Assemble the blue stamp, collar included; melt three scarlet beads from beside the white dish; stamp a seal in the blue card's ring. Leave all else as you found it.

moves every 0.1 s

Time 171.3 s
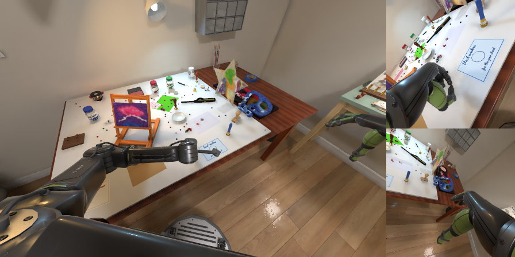C548 R617581311500598517501483598096t515488623i521606624m504606625r487607622l472604602e625583221 L497641336499600501497501400000t517465607i519445608m506457568r490459560l479460555e421598307 E510548

L449497480500496499500i500503498m500499499e454491483
L445498479499496500500t501496498r500499499e451488478
L445497479499496500500i500504498l500499499e451484474
L444497481500495500500t501495498m500500499r500499498e451478471
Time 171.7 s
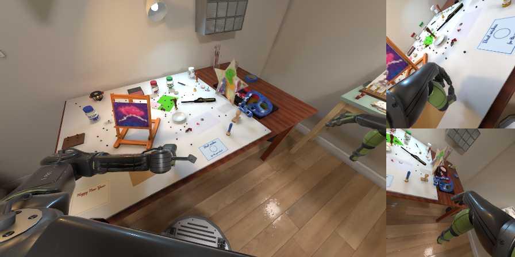C548 R617580312500598517501483598096t515488623i521606624m504606625r487607622l472604602e625583221 L474640327500600501503501400000t517465607i519445608m506456567r490458560l479460554e400592298 E510548

L443497484500495500500m500500498l500499498
L442497489499496500500r499499498
L442497494499496500500
L441497499500495500500
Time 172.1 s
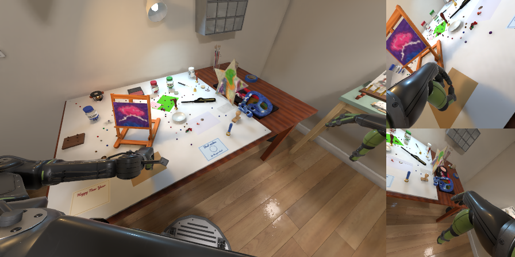C548 R617581312500598517501483598096t515488623i521606624m504606625r487607622l472604602e625583221 L452639324500600500509500400000t518465607i519445608m507456565r490458558l478459553e380578284 E510548

L441498504500495500500
L442498509500496500500
L442497512500496500500
L443497513500496500500
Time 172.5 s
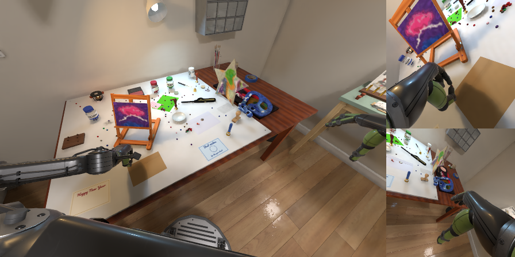C548 R617580312500598517501483598096t515488623i521606624m504606625r487607622l472604602e626583221 L423638328500600500517500401000t518465607i519445608m507456565r490458558l478459553e369558270 E510548

L443498513499496500500
L443498513499496500500
L445497513500495500500
L450497512500496500500
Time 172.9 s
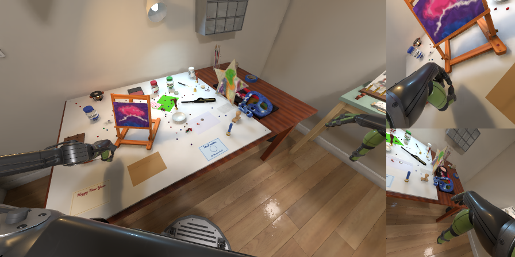C548 R617580312500598517501483598096t515488623i521606624m504606625r487607622l472604602e626583221 L400637334501600500524499403000t518465607i519445608m507456565r490458558l478459553e368546262 E510548

L457498510500497500500
L470504507
L484509504500498501500
L494507502
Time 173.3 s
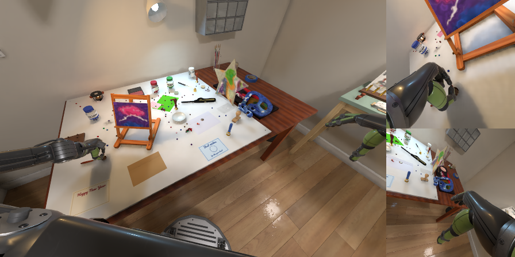C548 R617580312501598517501483598096t515488623i521606624m504606625r487607622l472604602e626583221 L389639337501600499526499403000t518465607i519445608m507456565r490458558l478459553e368544261 E510548

L498502501
hold
hold
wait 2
L501499500
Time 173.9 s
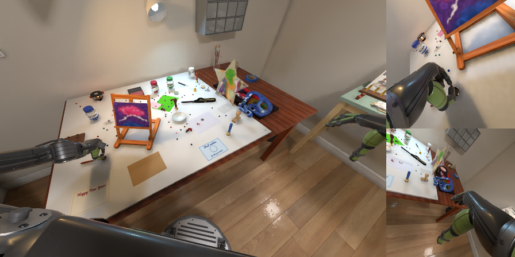C548 R617580312501598517501483598096t515488623i521606624m504606625r487607622l472604602e626583221 L388640338500600500527500404000t518465607i519445608m507456565r490458558l478459553e368544261 E510548

L502499501
hold
hold
hold
L499503497
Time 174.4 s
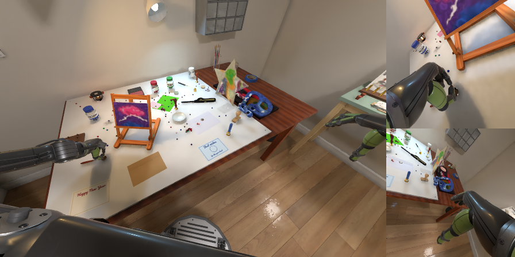C548 R617580312501598517501483598096t515488623i521606624m504606625r487607622l472604602e626583221 L389640338500600500527500404000t518465607i519445608m507456565r490458558l478459553e368545261 E510548

L499506494
L499507493
L499506494
L499505497
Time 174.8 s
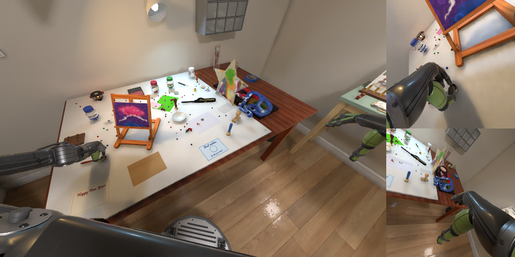C548 R617580312501598517501483598096t515488623i521606624m504606625r487607622l472604602e626583221 L388643336500600500526500404000t518465607i519445608m507456565r490458558l478459553e368545261 E510548

L500505499
hold
hold
hold
Lt500498499i500502499
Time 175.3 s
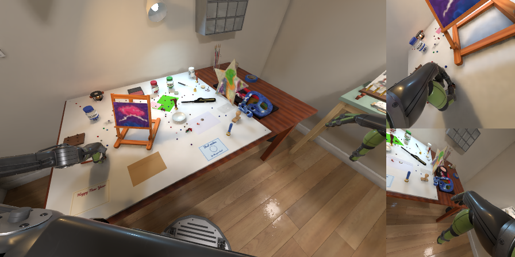C548 R617580312501598517501483598096t515488623i521606624m504606625r487607622l472604602e626583221 L388644335500600499527500404000t518465607i519445608m507456565r490458558l478459553e368545261 E510548

Lt500499500i500501500
Lt500502500i500498500
Lt500505500i499495500
Lt500509501i499490500m500500502r500500502l500500502
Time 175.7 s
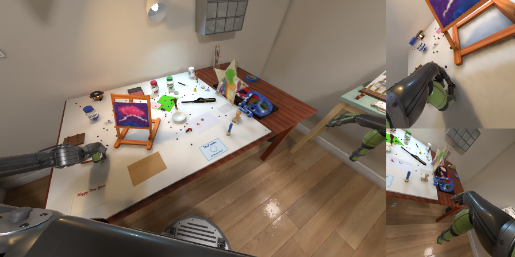C548 R617580312501598517501483598096t515488623i521606624m504606625r487607622l472604602e626583221 L388644335500600500527500404002t517466607i519444608m507456565r490458558l478459553e368545261 E510548

Lt500505500
Lm500500506r501503504l501503503
Lt500499499m500500506r500502504l501502503
Lm500500506r500500503l500500503
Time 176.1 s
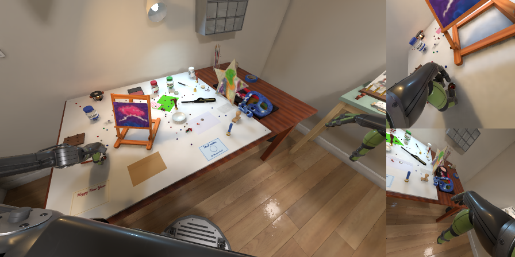C548 R617580312501598517501483598096t515488623i521606624m504606625r487607622l472604602e626583221 L388644335500600500527500404011t517471607i518435608m507456570r490460562l479461556e368545261 E510548

Lr500499503l500499503
L500497500r500500502l500500502
L500492499r500501503
L495490498m500501501
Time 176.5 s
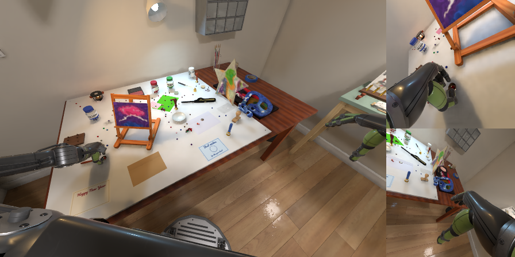C548 R617580312501598517501483598096t515488623i521606624m504606625r487607622l472604602e626583221 L388644335500600500527499404011t517471607i518435608m507456574r490459564l478461559e368545261 E510548

L486492495501499500500l501500501e499491489
L479495493501498500500
L475497492500497500500
L476499492
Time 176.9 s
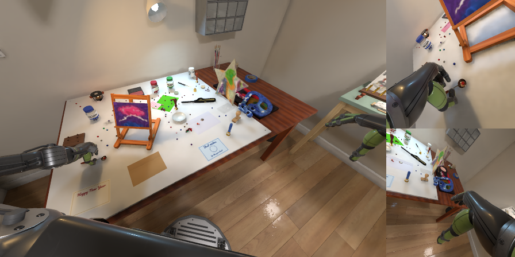C548 R617580312501598517501483598096t515488623i521606624m504606625r487607622l472604602e626583221 L381641333500600501529501404010t517471607i518435608m507457574r490460566l479461559e367541257 E510548

L479499493500498500500
L486499495
L494499498
L499500499
